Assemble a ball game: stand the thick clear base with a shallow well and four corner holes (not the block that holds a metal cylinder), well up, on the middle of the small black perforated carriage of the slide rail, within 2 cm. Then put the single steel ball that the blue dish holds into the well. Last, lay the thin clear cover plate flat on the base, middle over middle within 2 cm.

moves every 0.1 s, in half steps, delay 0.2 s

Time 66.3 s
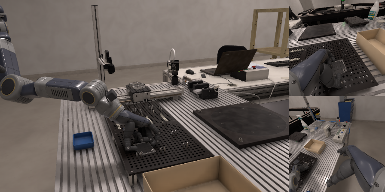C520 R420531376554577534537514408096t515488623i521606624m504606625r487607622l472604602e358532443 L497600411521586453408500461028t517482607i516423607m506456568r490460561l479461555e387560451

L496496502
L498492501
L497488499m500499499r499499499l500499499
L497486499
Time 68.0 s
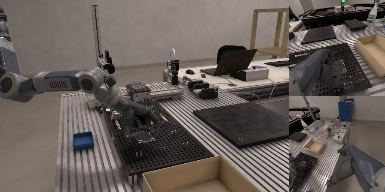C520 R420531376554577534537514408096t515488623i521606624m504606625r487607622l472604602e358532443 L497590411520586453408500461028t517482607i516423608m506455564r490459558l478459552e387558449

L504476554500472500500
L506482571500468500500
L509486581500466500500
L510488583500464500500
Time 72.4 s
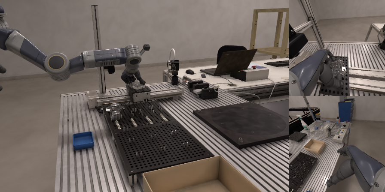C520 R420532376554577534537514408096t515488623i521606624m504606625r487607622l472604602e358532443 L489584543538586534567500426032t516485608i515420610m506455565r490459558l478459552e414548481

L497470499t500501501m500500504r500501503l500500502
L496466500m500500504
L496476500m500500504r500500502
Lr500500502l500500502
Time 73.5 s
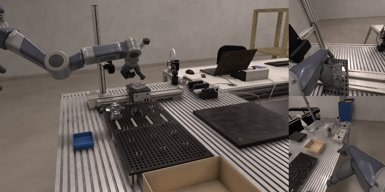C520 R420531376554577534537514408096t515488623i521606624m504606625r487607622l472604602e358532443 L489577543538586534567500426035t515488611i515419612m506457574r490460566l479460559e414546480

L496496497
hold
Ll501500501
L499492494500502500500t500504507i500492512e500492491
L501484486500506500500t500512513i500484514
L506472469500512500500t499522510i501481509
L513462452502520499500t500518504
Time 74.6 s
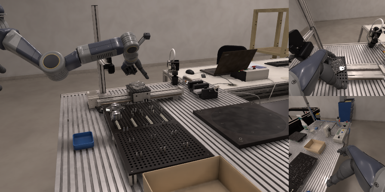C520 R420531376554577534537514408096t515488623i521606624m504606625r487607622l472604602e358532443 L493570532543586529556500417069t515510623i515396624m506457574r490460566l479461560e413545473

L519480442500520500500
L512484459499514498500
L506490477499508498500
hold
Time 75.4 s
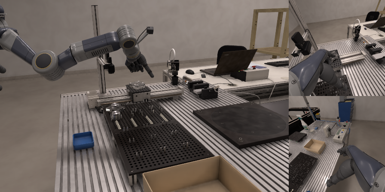C520 R420531376554577534537514408096t515488623i521606624m504606625r487607622l472604602e358532443 L500563514548586519537500407072t515512623i515394624m506457574r490460566l479461560e411543466

hold
hold
hold
hold
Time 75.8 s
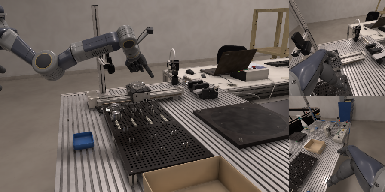C520 R420531376554577534537514408096t515488623i521606624m504606625r487607622l472604602e358532443 L500563514548586519537500407072t515512623i515394624m506457574r490460566l479461560e411543466

hold
hold
hold
hold
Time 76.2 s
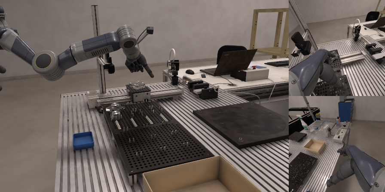C520 R420531376554577534537514408096t515488623i521606624m504606625r487607622l472604602e358532443 L500563514548586519537500407072t515512623i515394624m506457574r490460566l479461560e411543466

done
